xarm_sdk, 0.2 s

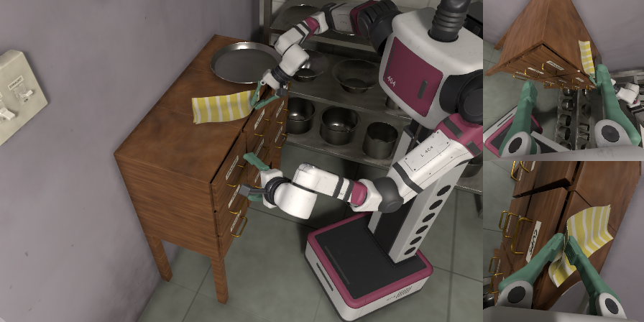R 378 -367 924, 65 -9 -75, 62 -50 60, 2. L 549 -4 1007, 15 -87 -47, -12 -49 87, 100. Camera 813 620 1818, -24 -63 -74, -92 38 -3
right.set_servo_cartesian([377.9, -367.4, 924.0, 141.5, -15.5, 63.3])
right.set_gripper_position(16)
left.set_servo_cartesian([548.9, -3.9, 1007.4, 118.5, -10.0, 4.5])
left.set_gripper_position(850)

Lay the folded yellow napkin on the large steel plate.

right.set_servo_cartesian([386.3, -378.6, 941.6, 144.2, -16.2, 65.8])
right.set_gripper_position(0)
left.set_servo_cartesian([549.2, -4.2, 1007.2, 118.5, -10.0, 4.5])
